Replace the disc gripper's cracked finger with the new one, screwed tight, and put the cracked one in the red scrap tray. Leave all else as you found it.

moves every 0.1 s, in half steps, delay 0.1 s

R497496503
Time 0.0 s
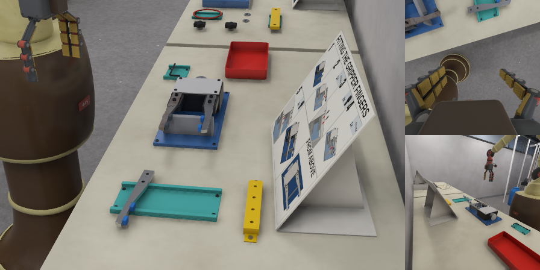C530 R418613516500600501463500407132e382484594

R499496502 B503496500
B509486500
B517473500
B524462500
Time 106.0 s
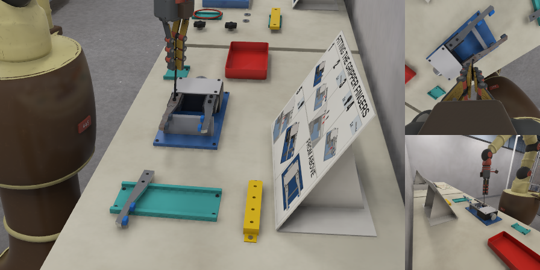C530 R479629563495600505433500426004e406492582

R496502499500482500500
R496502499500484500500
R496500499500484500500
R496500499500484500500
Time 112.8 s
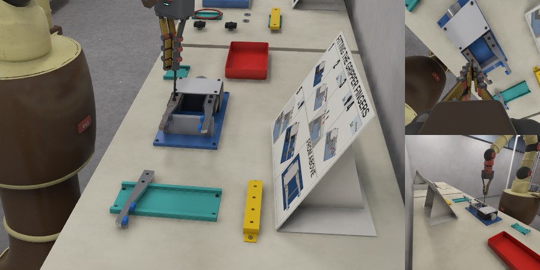C530 R479630562495600495577501436004e406491584

R497502497500446500500
R497502497500446500500
R497504497500446500500
R497504497500446500500
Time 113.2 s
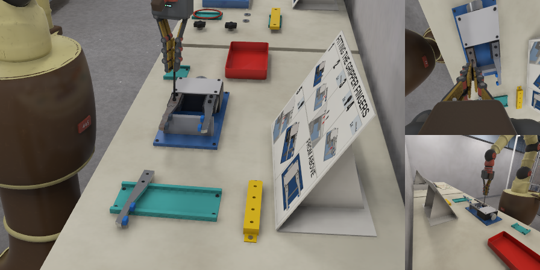C530 R479630562497600494596501471004e405491584

R496506499500446500500
R494506501498446499500
R494504501498446499500
R496504499500446500500
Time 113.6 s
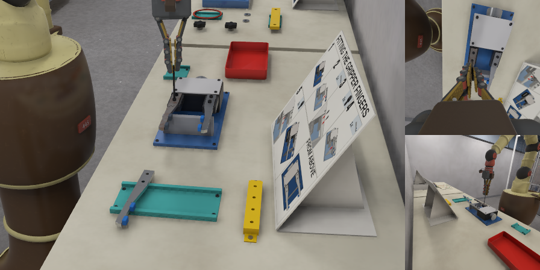C530 R479630562500600494599501511004e403491585

R496506499500446500500
R497506497500446500500
R497504497500446500500
R496498499500460500500
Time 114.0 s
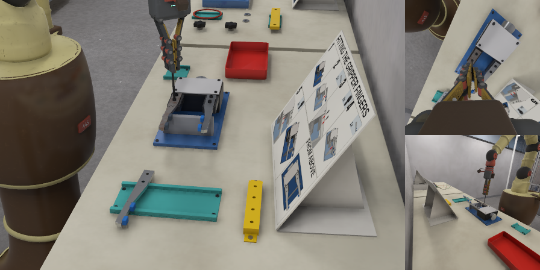C530 R479630562502600494587501549004e402490585

R494494501498484499500
R494494501498502499500
R496494499500508500500
R497494500500508500500
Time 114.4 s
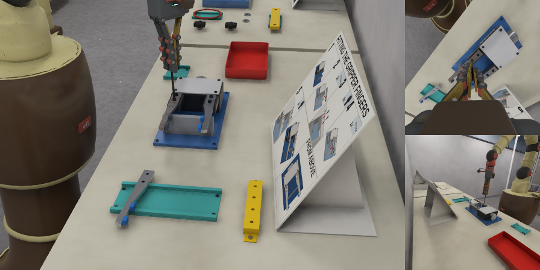C530 R479630562504600494578501562004e401490585

R497494500
R497492500
R498490499
hold
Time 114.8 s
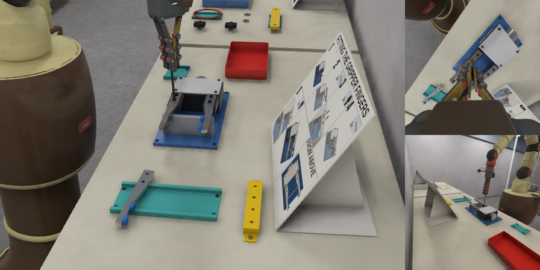C530 R478629563503600494580501560004e401490585

hold
R496496499
hold
hold
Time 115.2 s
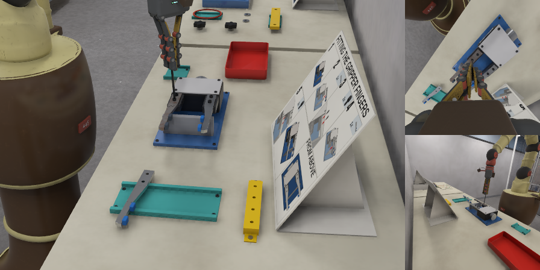C530 R479629562503600494580501560004e400489585

R498494499502508501500
R500492500503516503500
R502490504503522503500
R499490507504528501500
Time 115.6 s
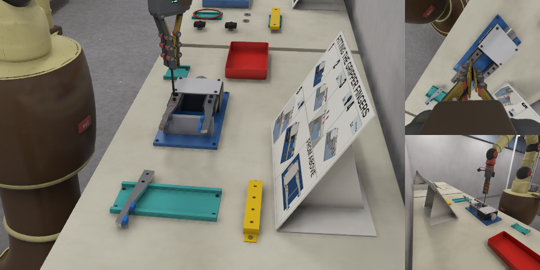C530 R479628563502600495584501555004e401489585

R500490510504532501500
R500494510504532501500
R500496513504532501500
R498496512504532501500
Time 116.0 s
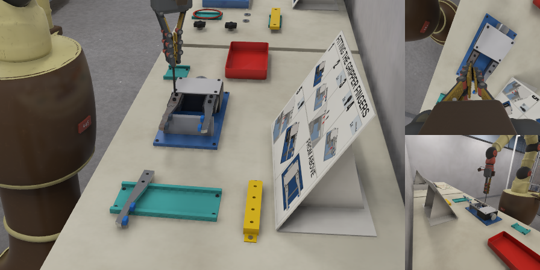C530 R479627565500600498594501535004e402489585

R500496510503526503500
R498496509502526501500
R498496506500554500500
R494498501501586498500
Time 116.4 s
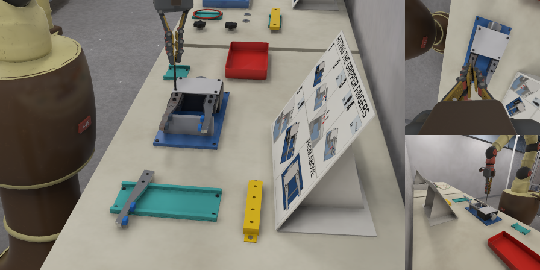C530 R480626567499600500599502514004e402489585

R497498497500600500500
R497496497500604500500
R498496499500606500500
R497496500500606500500
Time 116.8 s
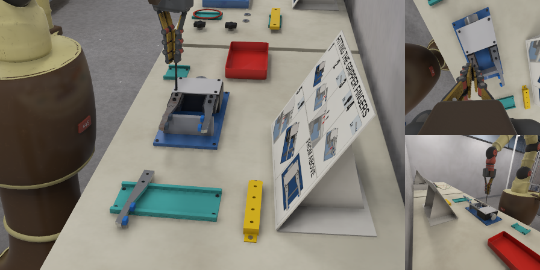C530 R479626567499600500585501447004e402489585

R498498499499604502500
R498498499499604502500
R496498499500606500500
R496496499500606500500
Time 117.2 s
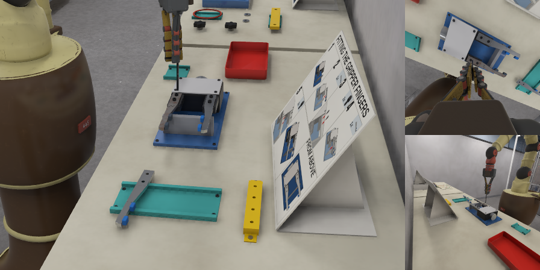C530 R479627568499600501523501403004e403489585

R496496499500604500500
R496496499500604500500
R497496497500606500500
R498496499499606502500
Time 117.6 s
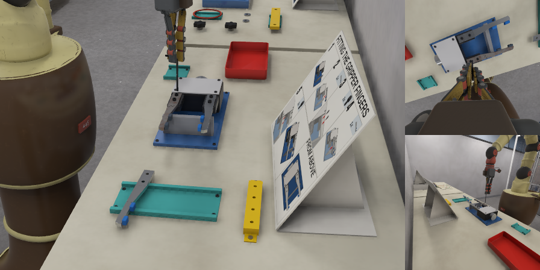C530 R479626568499600501456501410004e402489585

R498498499499606502500
R497498500498604499500
R497496500498604499500
R497496500500600500500
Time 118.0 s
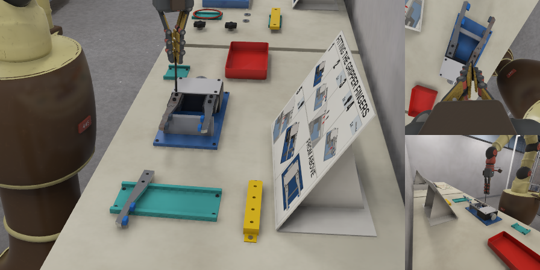C530 R479626568499600501405499468004e402489585

R499498502500570500500
R500500503500536500500
R500502503500526500500
R501502506500530500500
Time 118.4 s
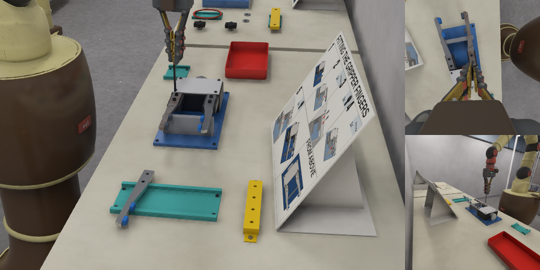C530 R480627568500600500404499529004e403489585

R501502506500532500500
R501502506500532500500
R499502504501532498500
R501500506501530498500
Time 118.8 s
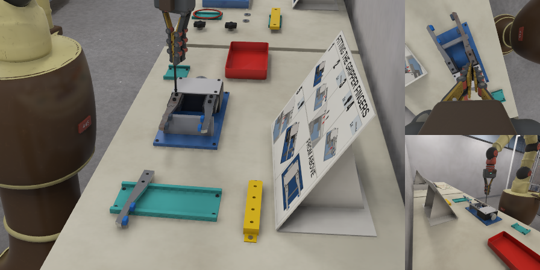C530 R480628570499600500414499551004e404489585

R501500506500524500500
R499500504500518500500
R499500502500510500500
hold
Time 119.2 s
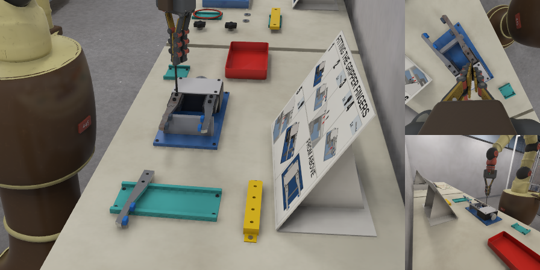C530 R481629571500600501425499566004e405489586

hold
hold
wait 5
R496498502497502500500
R494500501
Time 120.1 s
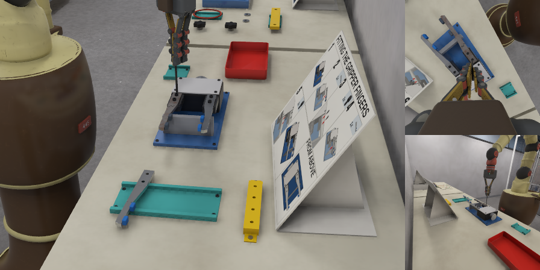C530 R481629571500600501426499567004e405490586

R496500502496500502500
R497500500496500502500
hold
hold
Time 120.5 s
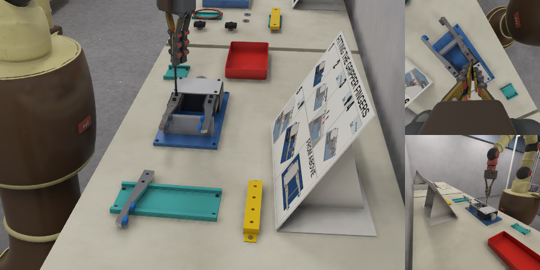C530 R481629572499600498426501567004e406490586

hold
R497498497
R497500497
R498504499
R498504499
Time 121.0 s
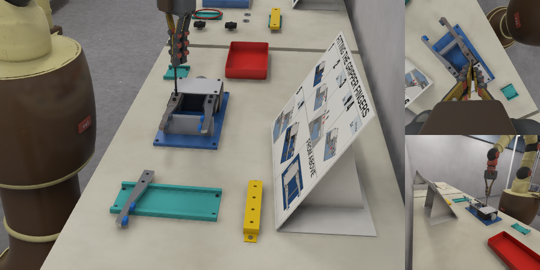C530 R481630571499600498426501567004e406490586

R497504497
hold
hold
R496502499
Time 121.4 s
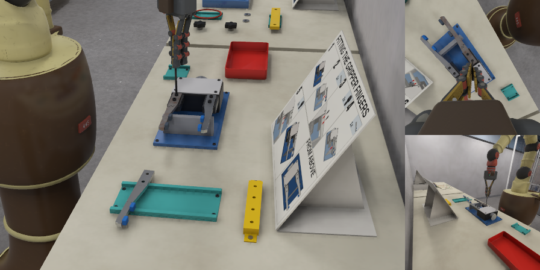C530 R481630571499600498426501567004e406490586

R494502501498498499500
R496502499500492500500
R496502499500486500500
R496502499500484500500
